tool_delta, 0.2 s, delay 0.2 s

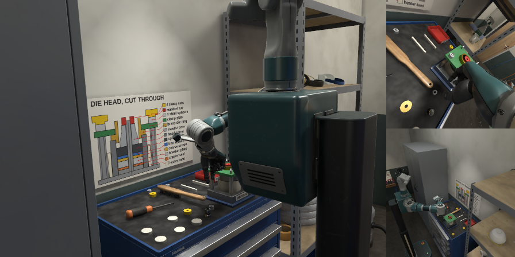R 50 374 1120, 0 100 0, 45 0 89, 17, tips 15 24 125, 15 69 126, 6 44 74, -10 41 66, -21 39 60. Base. Camera 496, -1 16 99, 100 4 0

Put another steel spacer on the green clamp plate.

R497496572500500507501t500500500i500500500m500500499l500500500 B500500500
